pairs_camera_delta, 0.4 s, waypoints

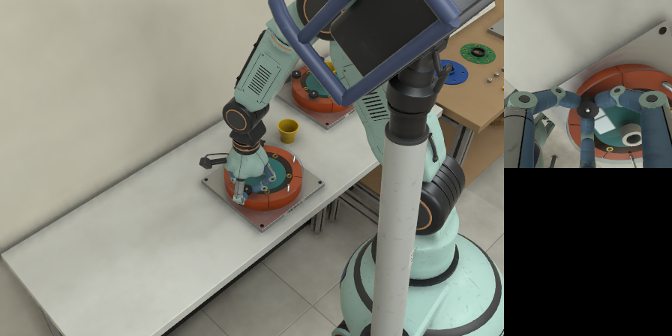R -12 57 1390, 0 69 72, 32 -68 66, 21, tips 0 -18 132, 16 9 132, -16 9 132. Base. Camera 1932, 1 -69 -72

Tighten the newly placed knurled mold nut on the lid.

position x=+1 y=+0 z=+0 rotation rx=-0.4 ry=+33.7 rz=+35.0 grip=-14 thumb thumb_x=+0 thumb_y=+3 thumb_z=-3 index index_x=-6 index_y=-3 index_z=-3 middle middle_x=+5 middle_y=-4 middle_z=-4 | base forward=+0 left=+0 turn_left=+0.0
